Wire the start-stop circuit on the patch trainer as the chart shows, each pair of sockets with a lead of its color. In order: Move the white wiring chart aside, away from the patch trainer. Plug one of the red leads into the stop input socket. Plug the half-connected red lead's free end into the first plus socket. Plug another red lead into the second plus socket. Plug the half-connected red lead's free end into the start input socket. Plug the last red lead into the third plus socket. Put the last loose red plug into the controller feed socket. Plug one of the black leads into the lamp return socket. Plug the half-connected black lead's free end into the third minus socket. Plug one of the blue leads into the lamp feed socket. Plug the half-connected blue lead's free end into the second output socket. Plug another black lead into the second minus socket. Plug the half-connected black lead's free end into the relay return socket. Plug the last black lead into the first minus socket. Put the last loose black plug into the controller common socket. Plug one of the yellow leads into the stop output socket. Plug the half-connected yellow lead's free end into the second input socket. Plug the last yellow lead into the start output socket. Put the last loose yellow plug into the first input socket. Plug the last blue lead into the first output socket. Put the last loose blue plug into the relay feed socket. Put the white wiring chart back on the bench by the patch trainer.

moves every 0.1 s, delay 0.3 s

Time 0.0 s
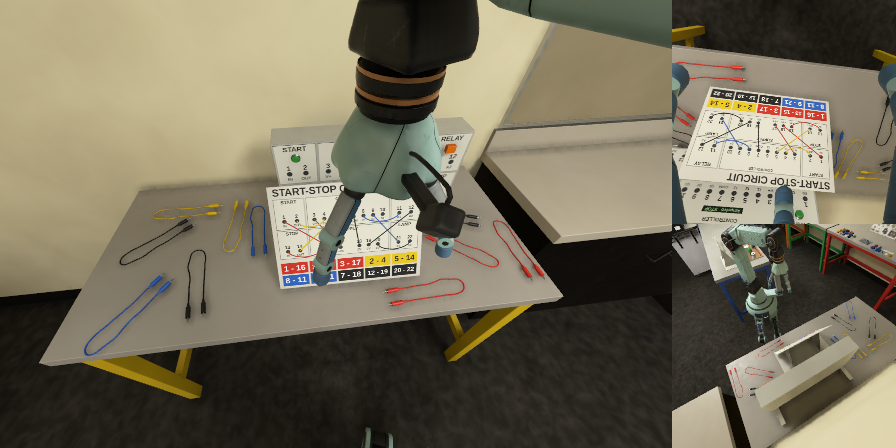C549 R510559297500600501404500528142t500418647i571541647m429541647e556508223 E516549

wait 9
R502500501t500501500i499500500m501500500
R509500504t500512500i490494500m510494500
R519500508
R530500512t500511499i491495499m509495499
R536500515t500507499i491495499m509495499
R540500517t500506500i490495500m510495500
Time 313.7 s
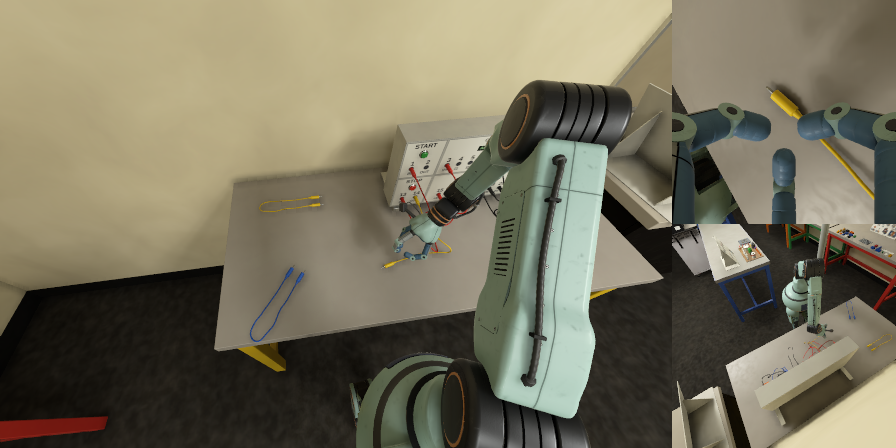C554 R550676346447582477575558533023t500481633i517510633m483510633e570549321 E491554

R491519493
R495516496
R497514498501501499500
R498511499
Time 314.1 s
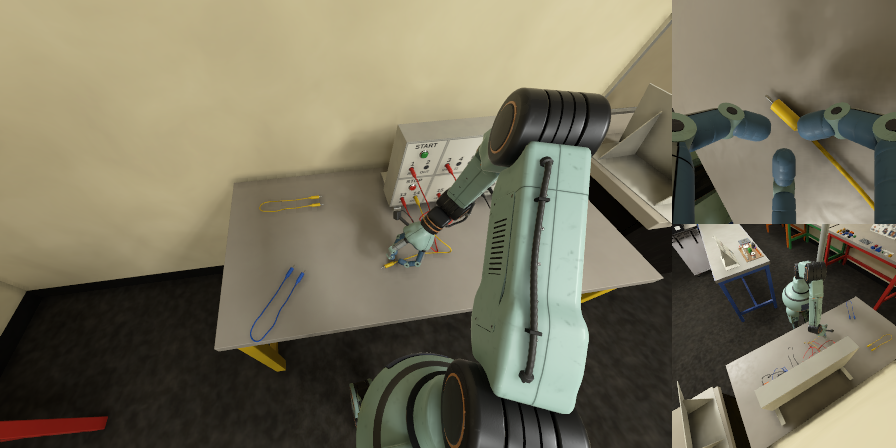C554 R546683343447582477575558533023t500481633i517510633m483510633e569552323 E491554

R498509499500500500500
R497506499
R496502498
R496503498i500501500
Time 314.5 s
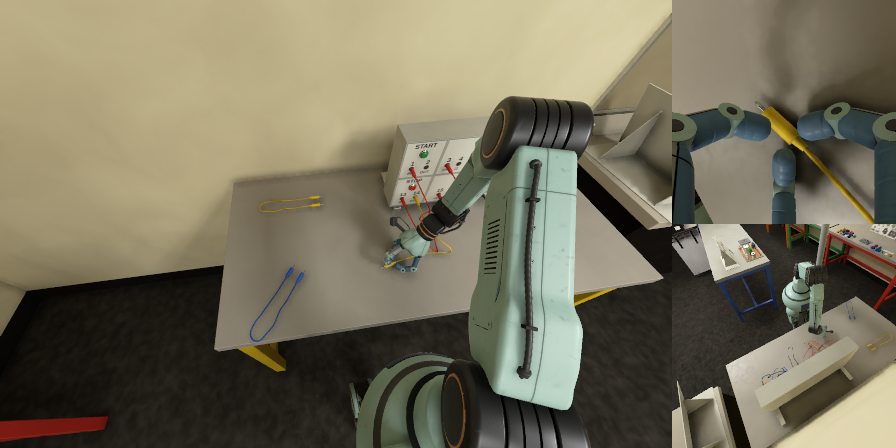C554 R545689342448582478576557532023t500481633i517510633m483510633e568556325 E491554

R497504499
Ri500502500m500502501
R499504499
Rm500503501
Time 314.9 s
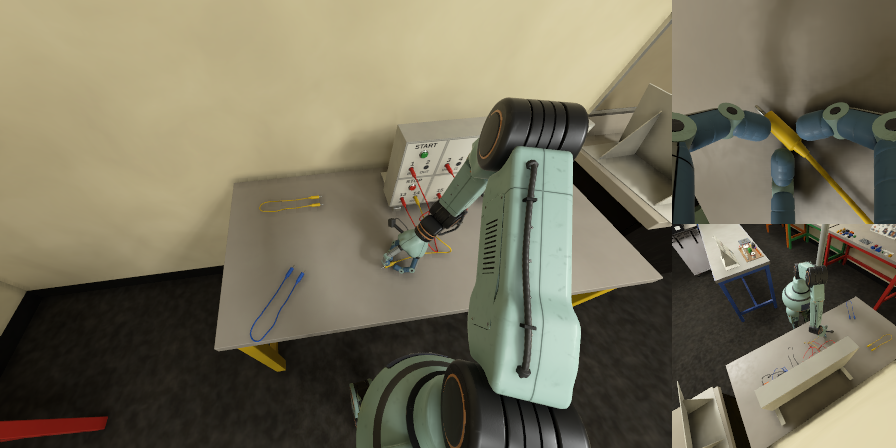C554 R544689342448582478576557533022t500481633i517509632m483508632e567557326 E491554

hold
Ri500503501m500504502
R498504500t500499500
Rt500505500i496500501m504501501
Rm504500501
R498504500t500505500i496499501m504499501
Rt500504500i496499500m505499500
Rt500499500i496499500m505499500
Rt500499500i496499500m501502500
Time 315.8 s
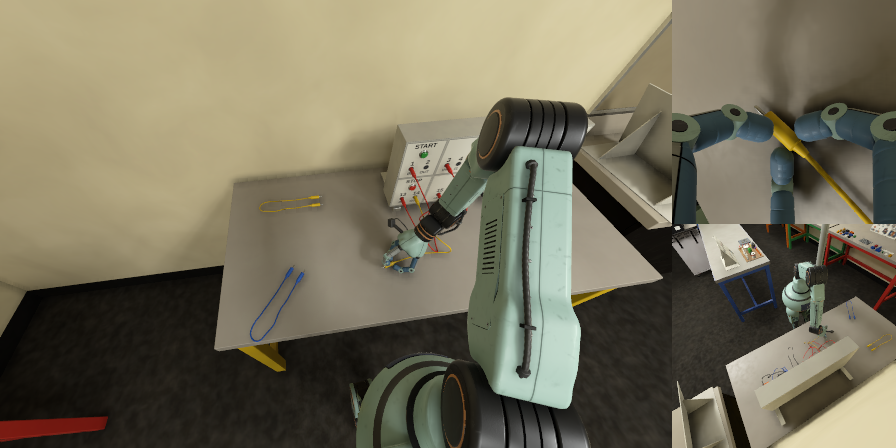C554 R544689342448583478576556533017t500484633i515507632m485507632e567557326 E491554

Ri496499500
Rt500501499i498501499m503501499
Rt500504498i496500497m506500497
hold
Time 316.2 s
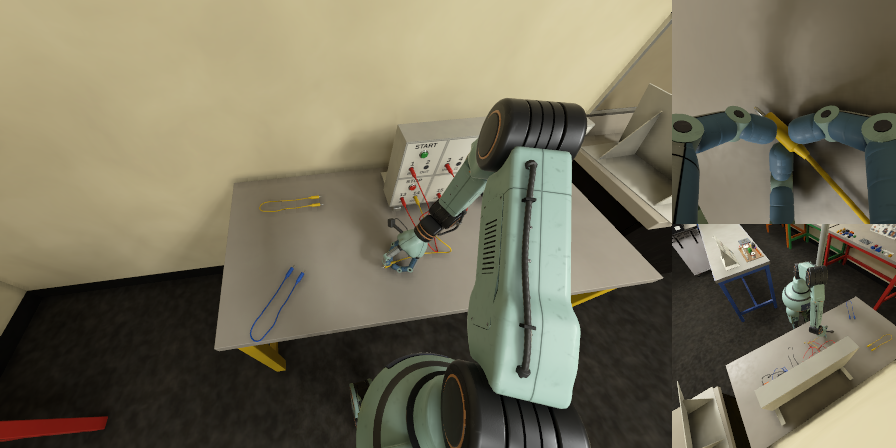C554 R544690342448582478576557533012t500485632i512505632m487505633e567557326 E491554

Rt500503499
R500501500t500501500
R500499500
R501497501
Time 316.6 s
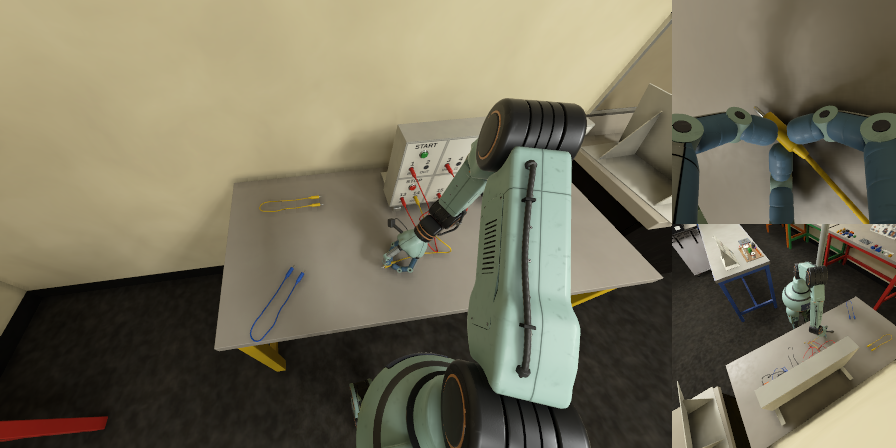C554 R544690342448582478576557533010t500487631i512505632m487505632e567557326 E491554

R501494501i495499497m506499498
R502491501
R503489501
R503487501t500501500
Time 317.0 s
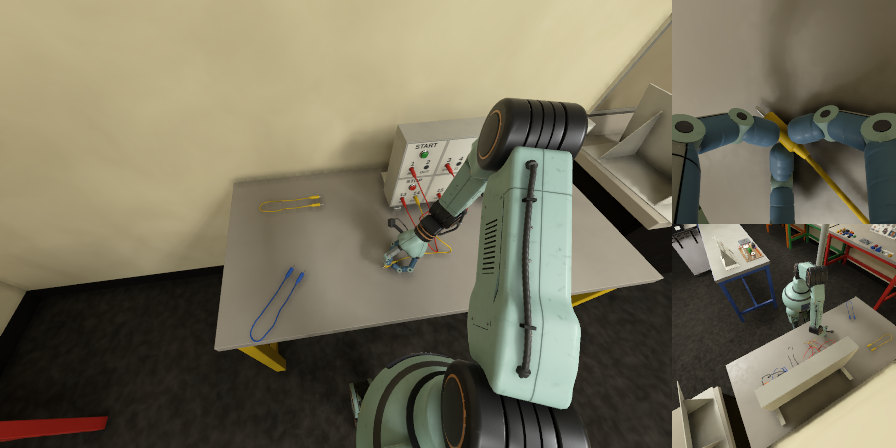C554 R544689342448582477575557532010t500488631i512505632m487505632e567557326 E491554

R503487501m505499497
R502492500
R501497500
hold
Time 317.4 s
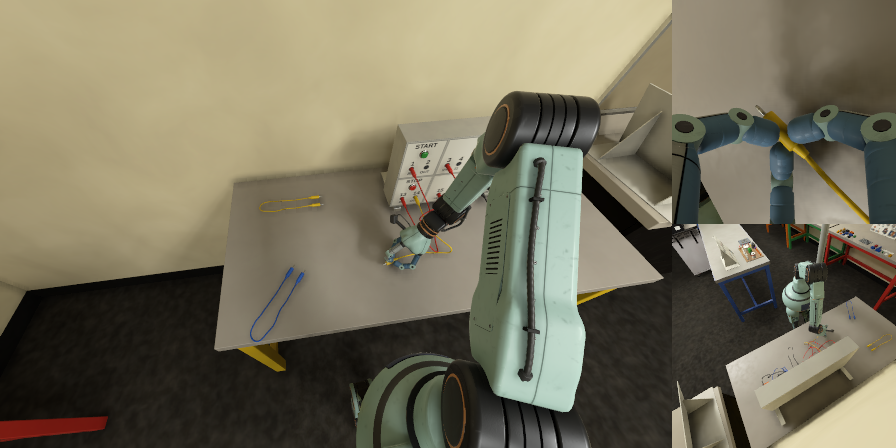C554 R545684343447582478575557532010t500488631i512505632m488505633e568553324 E491554

hold
R500489500500504500500t500501499m506498496
R503476500500509501500i493498496m507498496
R514465502501514501500
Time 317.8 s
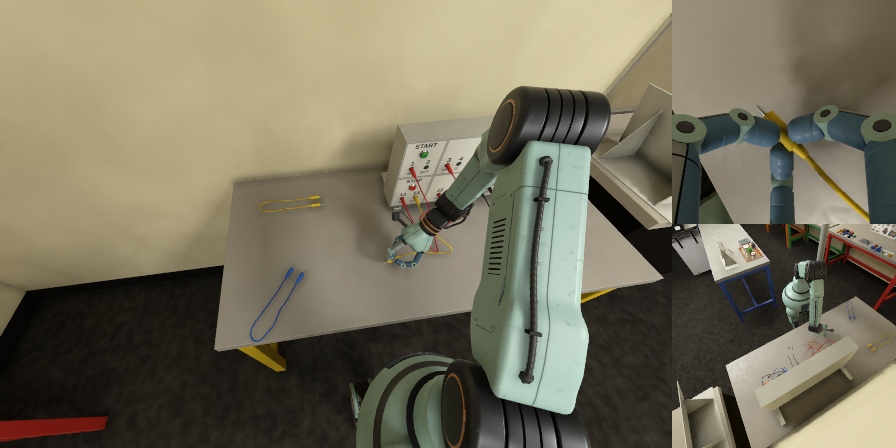C554 R546682343447582478575557532009t500488631i512505632m488505633e568551323 E491554

R527461505501520502500
R540461507501526503500m507498495
R549465509501530503500
R552468510501532503500
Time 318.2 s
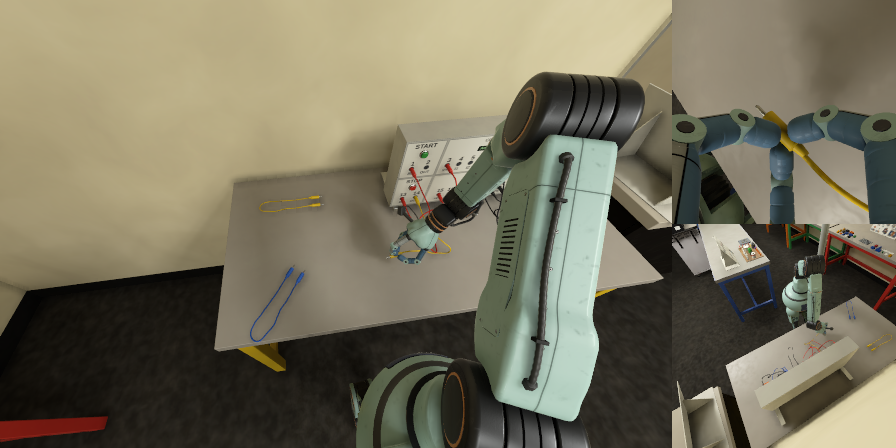C554 R548673343445582485578557523009t500489630i512505632m488505633e570544317 E491554

R550471510501533503500
R549472510502534503500
R549473510502534503500
R549472509502534503500
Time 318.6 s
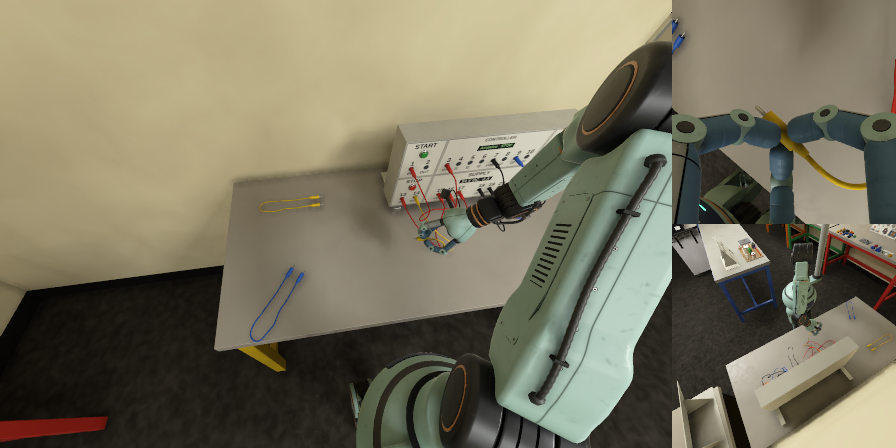C554 R567657348440579512579561490009t500489630i512505632m488505632e580533304 E491554

R548472510502534503500t500500501
R549473514501533503500
R547475519501532502500m508499496
R540481532501531502500i492499495
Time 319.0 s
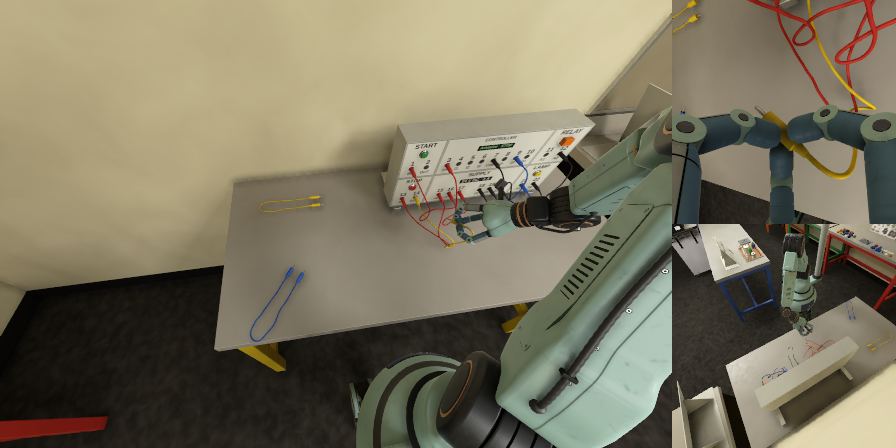C554 R589645353451576542561565455009t500489630i512505632m488505632e585526291 E491554

R529490545502527502500
R514502553501521501500
R501510554501516501500m508499495
R494513548501510500500
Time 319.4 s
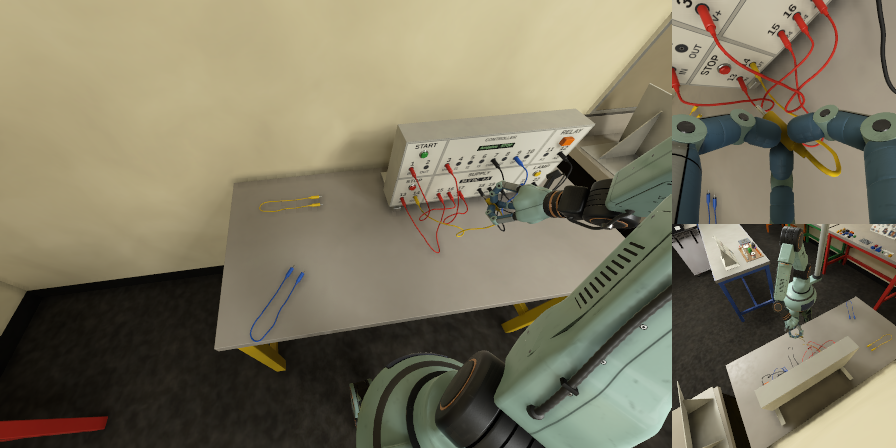C554 R610635362474573563530568433009t500489630i512505632m488505633e584522286 E491554

R493512540
R494510532500502499500
R494508525
R496504514
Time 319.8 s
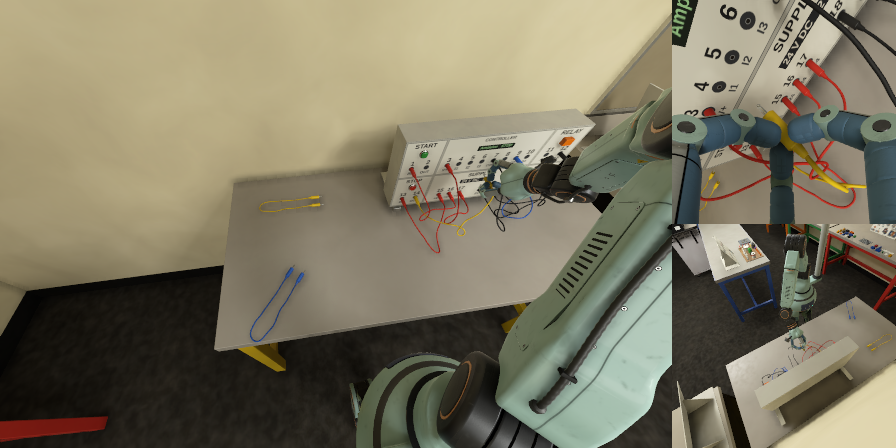C554 R613637384488572568511569429009t500489631i512505632m488505633e583528296 E491554

R498501505501500500500
hold
hold
R500500505496500499500
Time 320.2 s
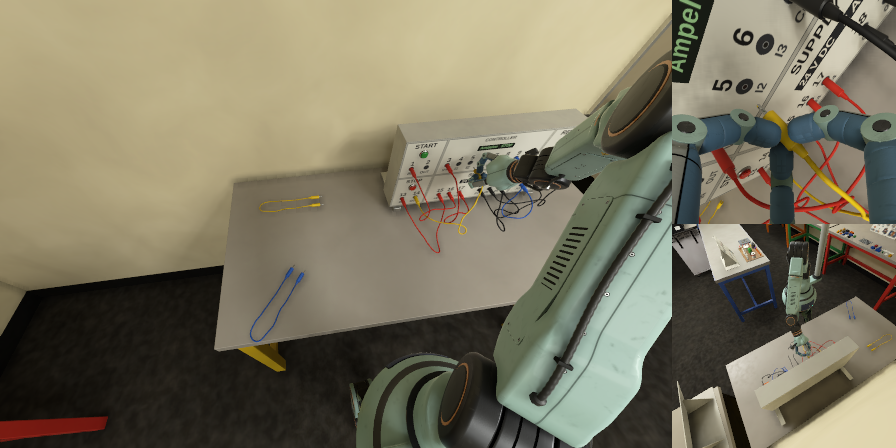C554 R612640394490573568510569428009t500489631i512505632m488505633e583533302 E491554

R500500510492500499500
R499500511494500499500m508500495
R499500509
R499500506
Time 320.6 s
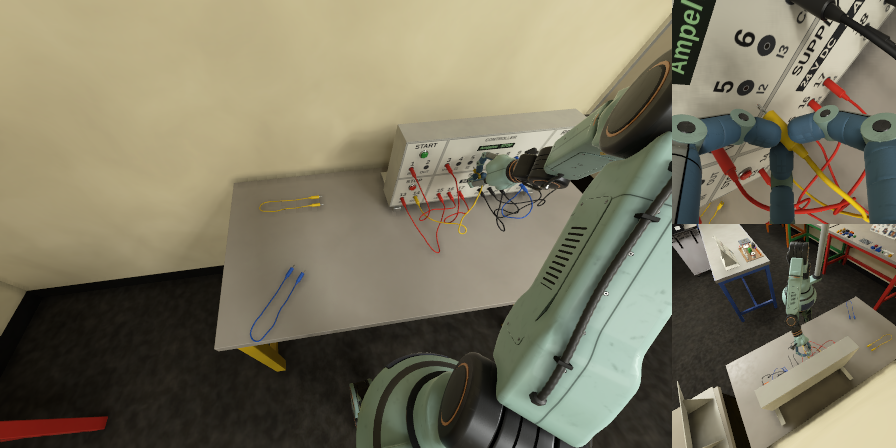C554 R612640396490573567510568427009t500489631i512505632m488505633e583533303 E491554

R499500504
R499500505
R499500505501500500500
R499500503507500501500
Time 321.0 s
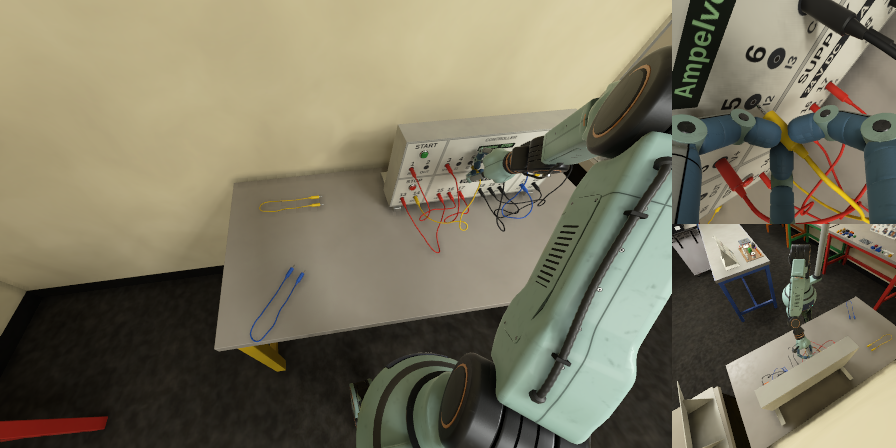C554 R611640399491577563511564424009t500489631i512505632m488505633e582535305 E491554

R499500501513500502500t500499501
R500500501517500502500t500501499i493497496m507497496
R501499502518500502500
R502499502517500502500
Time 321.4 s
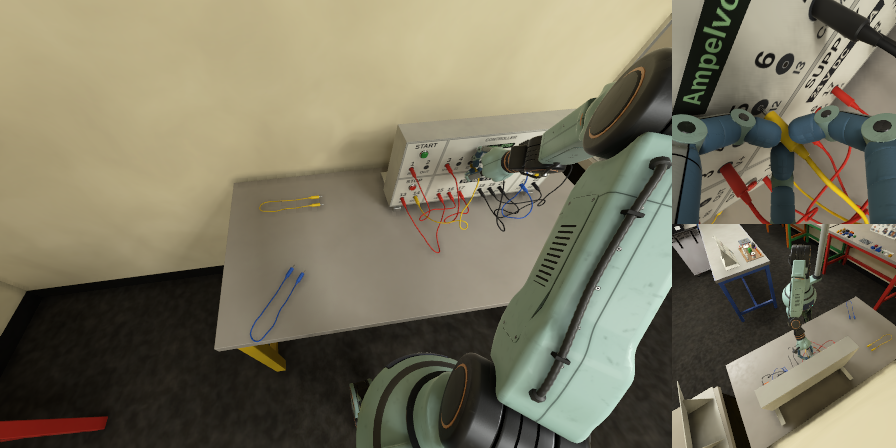C554 R611640401491574566510567427009t500489631i512506632m488506632e582535305 E491554

R501499502516500502500
R501500501510500501500m507498496
hold
R499500501501500501500
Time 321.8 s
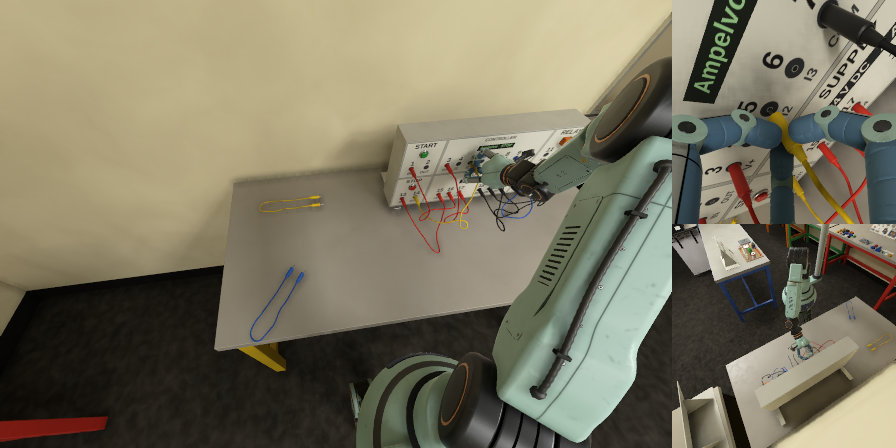C554 R611640402488556582508583445009t500489630i512505632m488505632e586537306 E491554

R499500501
hold
hold
hold
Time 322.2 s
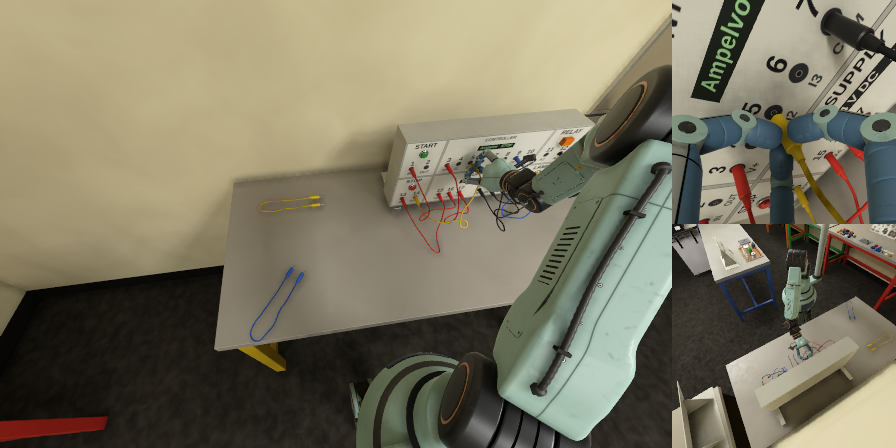C554 R611639402488548587507588452008t500490630i512505632m488505632e587539306 E491554

hold
R499501502t500501499i492498494m509497494
R498502503t500505497i486495490m514494490
R498501505t500508495i482492486m518492486
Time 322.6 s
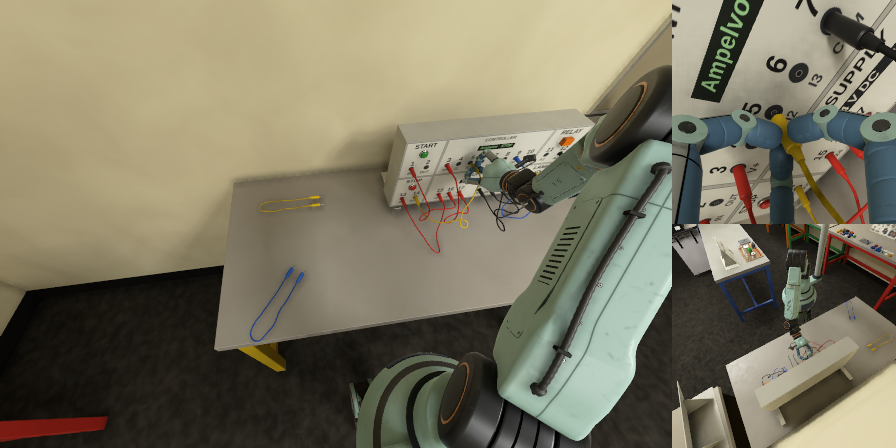C554 R611639402488548587507588452008t500490630i512504632m487505632e587539306 E491554

R498501508t500507495
R499501505t500503497i487495490m514495490
R500500500t500496502i495500497m505500497
R500500499t500492504i502504500m499503500
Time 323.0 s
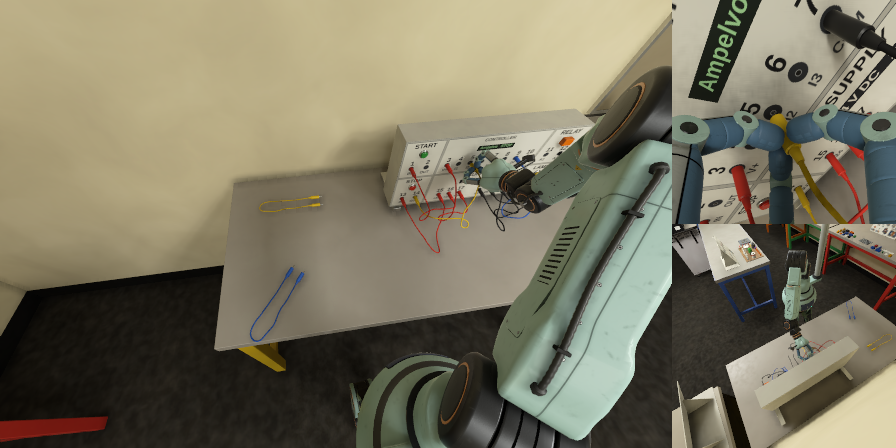C554 R611640402488548587507588453007t500491629i512504632m487504632e587540307 E491554

R500500498t500491505i503505501m498505501
R501502492i503505501m497505501
R502503487t500504502i500502501m500502501
R501504489t500505500i500501500m500500501
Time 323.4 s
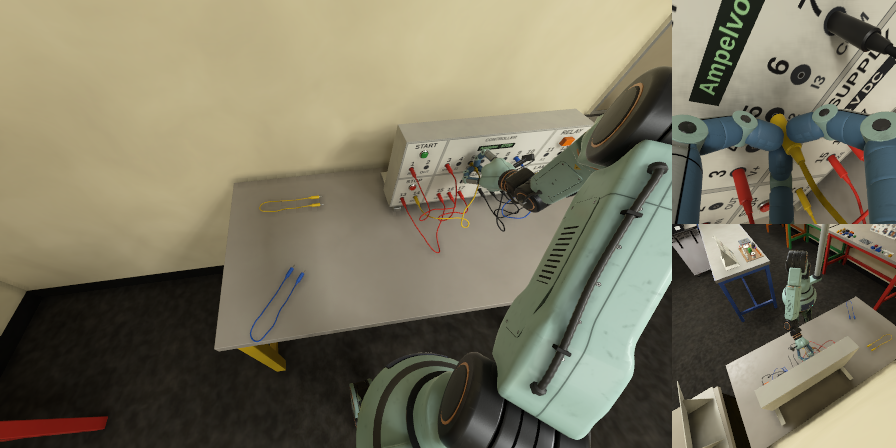C554 R611640403488548587507588453009t500489630i513504632m487505632e587540307 E491554

R501503495t500506500m500499500
R500503499t500505500
R500502500t500503498i496497498m505497497
R500501501t500503497i495497497m505497497
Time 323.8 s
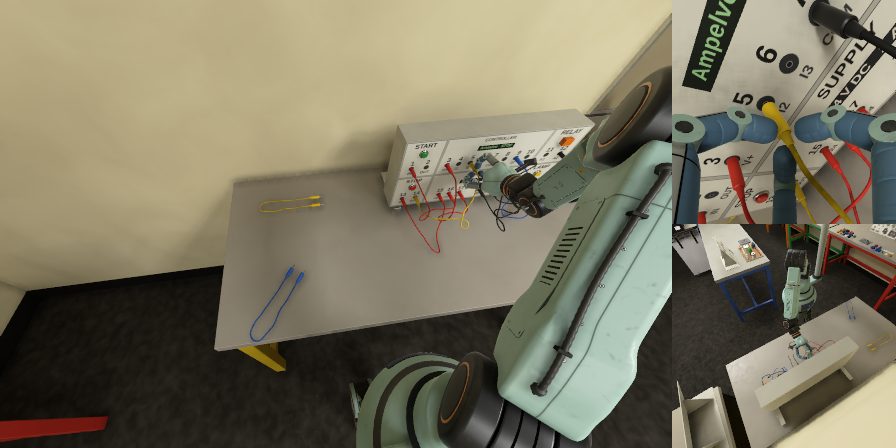C554 R611641399488548587507588453015t500487633i514509633m486509633e588539306 E491554

R500500502
R499499505t500503498i497498499m503498499
R499498508
R499498508m502499499
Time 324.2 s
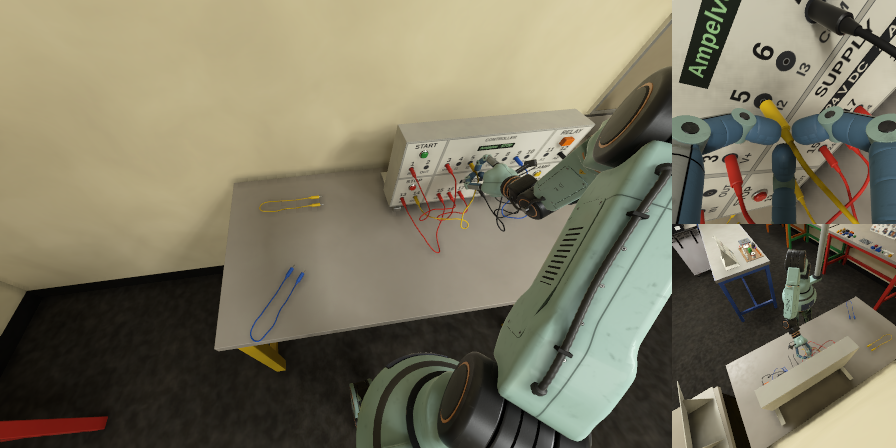C554 R611641399488548587507588453009t500489633i512507631m489506631e588539306 E491554

R499498509t500501500
R499498509
R498498509
R497500509
